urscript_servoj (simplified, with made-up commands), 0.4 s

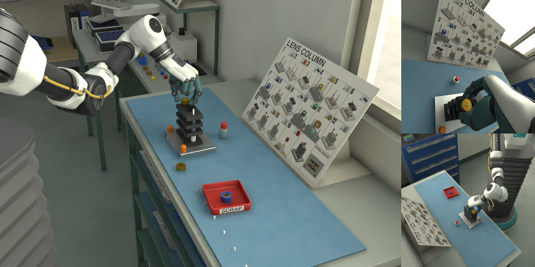R joints 47 -4 53 -40 -99 85, 589 -298 1011, -1 0 -100, 2 -100 0, 29, tips 14 24 125, 24 67 126, 7 68 125, -10 42 57, -22 41 51. Torso joints 459. Base. Camera -526 -709 1593, 82 27 -51, 31 -95 1
servoj([0.8194, -0.0714, 0.9274, -0.7040, -1.7260, 1.4773])
rq_move(178)
set_thumb([0.014, 0.024, 0.125])
set_index([0.024, 0.067, 0.126])
set_middle([0.007, 0.068, 0.125])
set_ring([-0.010, 0.042, 0.057])
set_little([-0.022, 0.041, 0.051])
set_torso([0.459])
set_base([0.000, 0.000, 0.0000])

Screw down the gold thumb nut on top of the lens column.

servoj([0.5738, 0.0187, 1.4222, -0.3541, -1.4544, 0.5752])
rq_move(164)
set_thumb([0.015, 0.022, 0.125])
set_index([0.024, 0.071, 0.126])
set_middle([0.007, 0.071, 0.125])
set_ring([-0.010, 0.040, 0.063])
set_little([-0.021, 0.040, 0.057])
set_base([0.000, 0.000, -0.0004])
